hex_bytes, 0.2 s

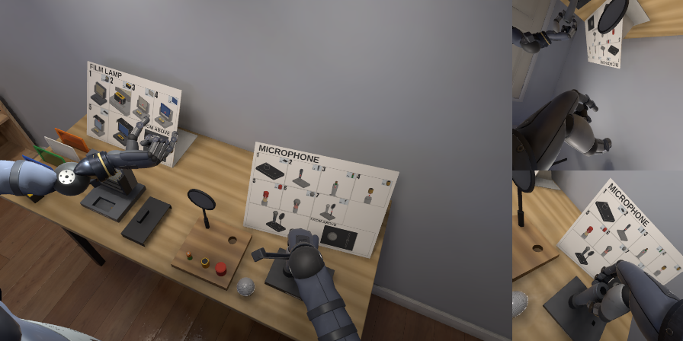R 109 835 367, 0 100 0, 13 0 99, 27, tips 15 25 124, 24 67 125, 6 67 125, -10 41 57, -22 41 51. L -228 554 566, 39 -31 87, -89 -36 27, 39, tips 16 -10 124, 15 -84 125, 6 -43 74, -10 -40 66, -22 -40 59. Camera 1776, 1 78 62, 100 -1 0

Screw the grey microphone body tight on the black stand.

7FC8037F380B80ED20DF48008008008008008008008008008008008008008008008007FF80080080080098E800800800800800800800800800800800800800800800
